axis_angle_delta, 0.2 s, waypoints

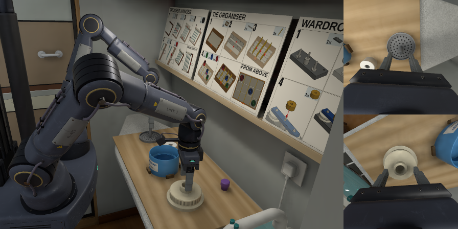R 490 -168 943, 0 0 -100, 0 100 0, 70. L 405 261 946, 0 0 -100, 0 100 0, 46. Camera 327 -848 1466, 14 91 -39, 99 -14 4

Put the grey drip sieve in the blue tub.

right position: 0.0 0.0 0.0; rotation: 0.07 -0.98 -0.21 0.1
left position: -0.3 0.0 -1.5
